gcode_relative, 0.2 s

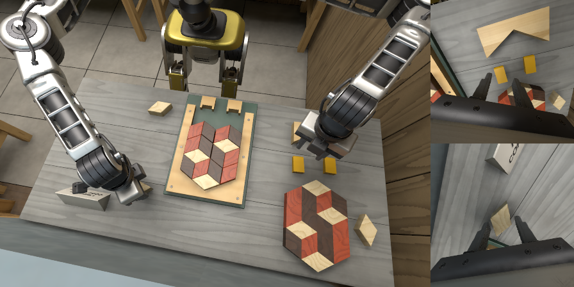R 558 -63 33, 0 0 -100, -75 -66 0, 53. L 396 375 86, 2 4 -100, 44 90 5, 44. Base. Camera 621 176 641, -34 -8 -94, -17 98 -2

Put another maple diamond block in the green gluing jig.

T2 G91 G1 X5.9 Y48.0 Z-4.8 A-1.6 B0.7 C14.3 S44.4
